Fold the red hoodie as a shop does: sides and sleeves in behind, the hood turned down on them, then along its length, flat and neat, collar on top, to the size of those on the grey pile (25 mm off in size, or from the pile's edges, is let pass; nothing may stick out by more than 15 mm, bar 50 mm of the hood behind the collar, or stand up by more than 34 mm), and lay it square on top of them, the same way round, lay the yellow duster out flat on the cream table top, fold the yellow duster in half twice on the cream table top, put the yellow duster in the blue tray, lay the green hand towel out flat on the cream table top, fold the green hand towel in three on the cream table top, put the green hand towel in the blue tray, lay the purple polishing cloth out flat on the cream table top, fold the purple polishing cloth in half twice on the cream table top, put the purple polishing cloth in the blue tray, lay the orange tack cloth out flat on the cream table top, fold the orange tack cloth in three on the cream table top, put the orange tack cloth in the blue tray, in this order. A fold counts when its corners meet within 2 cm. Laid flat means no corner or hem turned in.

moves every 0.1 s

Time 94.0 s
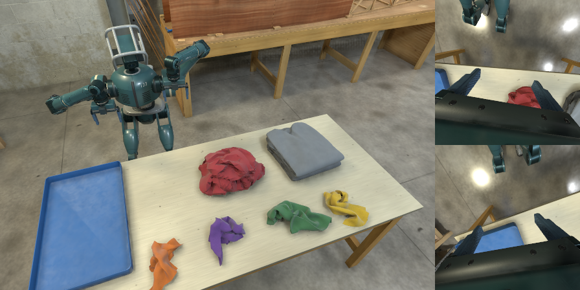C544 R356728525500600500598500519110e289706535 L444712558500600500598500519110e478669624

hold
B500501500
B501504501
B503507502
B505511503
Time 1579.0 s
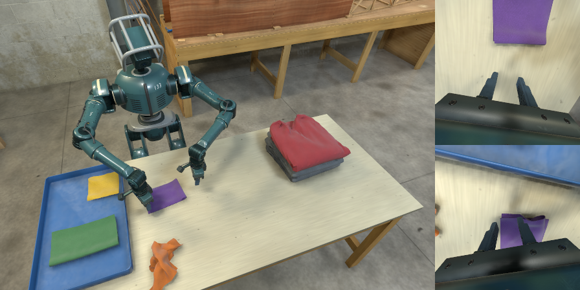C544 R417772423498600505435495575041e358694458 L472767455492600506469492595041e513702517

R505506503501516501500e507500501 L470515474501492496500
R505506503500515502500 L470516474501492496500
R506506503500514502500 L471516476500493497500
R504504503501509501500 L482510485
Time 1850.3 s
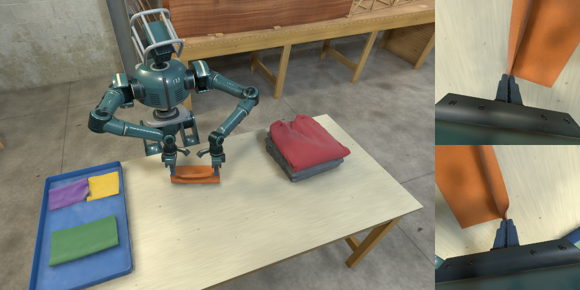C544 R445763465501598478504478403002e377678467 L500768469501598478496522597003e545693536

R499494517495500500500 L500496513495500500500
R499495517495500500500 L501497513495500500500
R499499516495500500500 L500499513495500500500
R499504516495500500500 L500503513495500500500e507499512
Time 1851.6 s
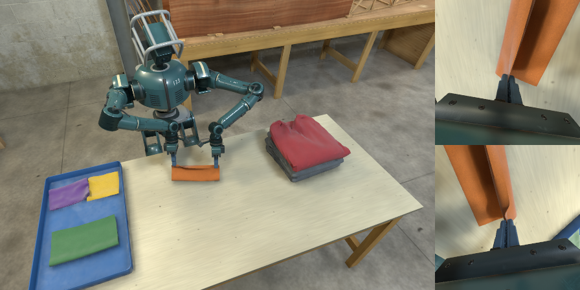C544 R444765482502592461504461408002e388676469 L500770482501592461496539592003e553695550

hold
R501505504499500501500 L500504503498500499500
R501511509497500501500 L501508506497500499500
R501513512497501500500 L501509508497500500500
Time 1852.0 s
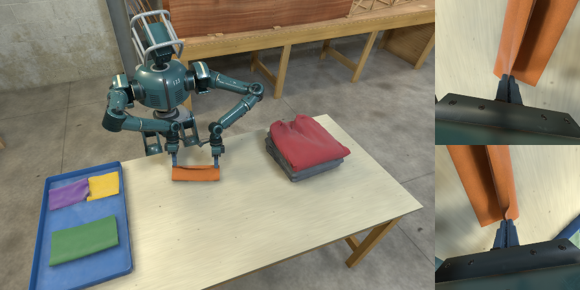C544 R444768485502591459504459409002e391678469 L500772484502591459496541591003e553696551

R501512512497501500500 L501508508497500500500
R501512511497500500500 L500508507497500499500
R501512510497500500500 L500508507497500499500
R500511506 L500508505498500500500
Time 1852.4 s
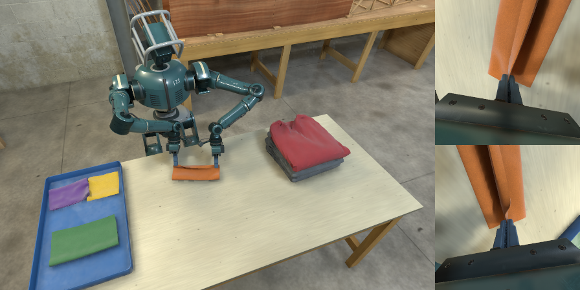C544 R445774489501589455503455411002e398683470 L500776487503589455497545589003e554699554

R499511504499500500500e509506502 L500508503499500500500
R499511503 L500508502499500500500
R500511504 L500508502
R500510504499500500500 L500508503499500500500
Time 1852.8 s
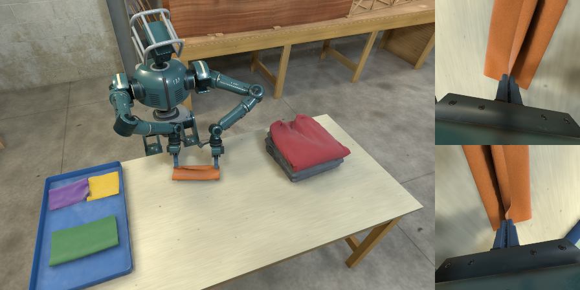C544 R445779491501589454503454411002e401686471 L500779488502589454497546589003e554701555

R500509503 L500507503
R500506501 L500504502
R500502500 L501502500
hold
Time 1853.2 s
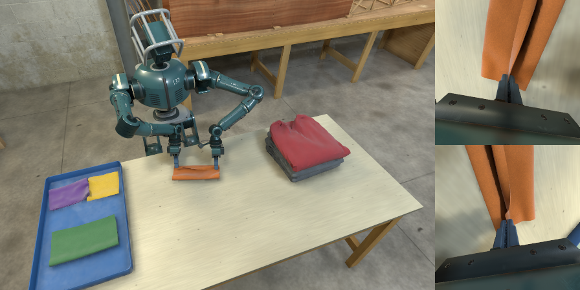C544 R445781491501588453503453412002e402689472 L500781488502588453497547588003e554702555

L500500500
R500500500500500500518 L500499500500500500517
R500499499
L500499499
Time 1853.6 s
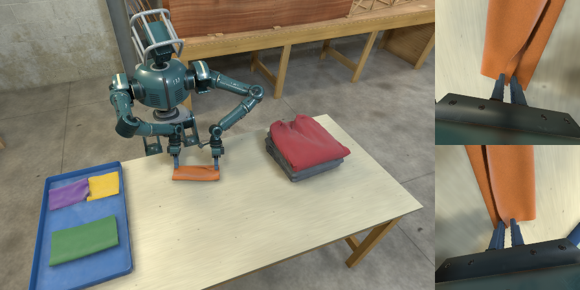C544 R445780491501588453503453412018e402689472 L500781488502588453497547588018e554702555

R500499499 L499499499
R500499499 L499498498
R500499499
R500499499500500500540 L500498499500500500540
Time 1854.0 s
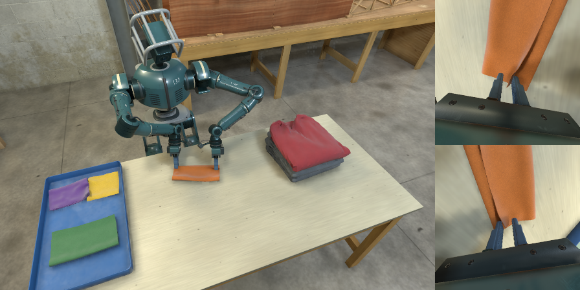C544 R445780491501588453503453412020e402688471 L500780488502588453497547588020e554702555

R500498500502500500500 L500498500502500500500
R500498501505500500500 L499498502504500500500
R500498501506499500500 L499498502505500500500
R501498501505499500500 L500499502506500500500
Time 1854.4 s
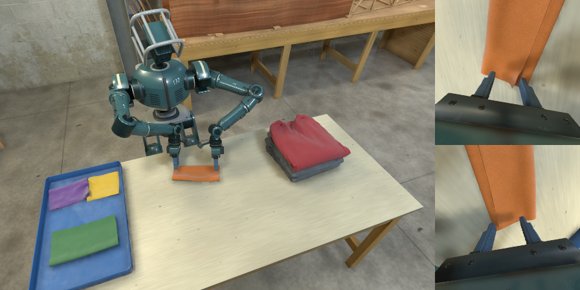C544 R445779491502591460504460409056e399687470 L500779488502591459497541591056e554700554

R501499502505500500500 L501499502506500500500
R500499502506500500500 L500498502506500500500
R500498502506500500500 L500498502506500500500
R500498502505500500500 L500499502505500501500
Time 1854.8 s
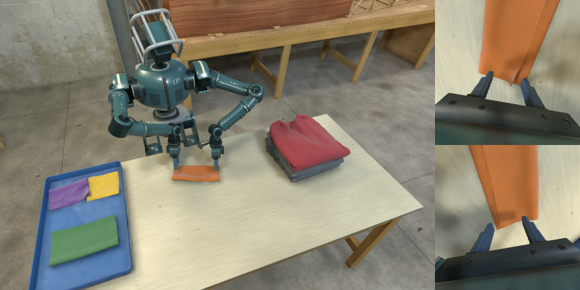C544 R445778492502595467504467406060e396686469 L500778489502595467496533594060e553699551

R500499501503500500500
L500499500501500500500
hold
L500500500
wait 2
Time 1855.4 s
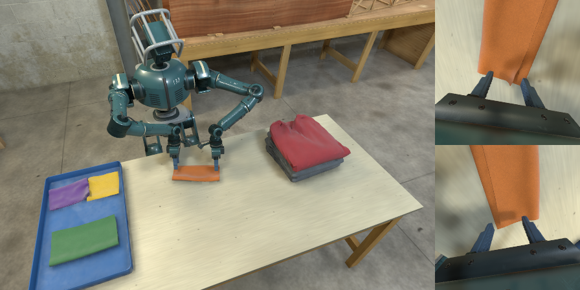C544 R445778492501595469504469405060e394686469 L500778490501595469496531595060e553698551

hold
L501501500
hold
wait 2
L502501502503500500490
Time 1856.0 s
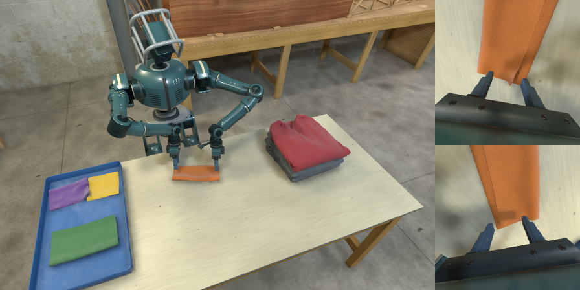C544 R445778492501595469504469405060e394686469 L500779490501595469496531595060e553698551

L505502503507500500500
L506503502508500500500
L505502502508500500492
L503502503506500501500
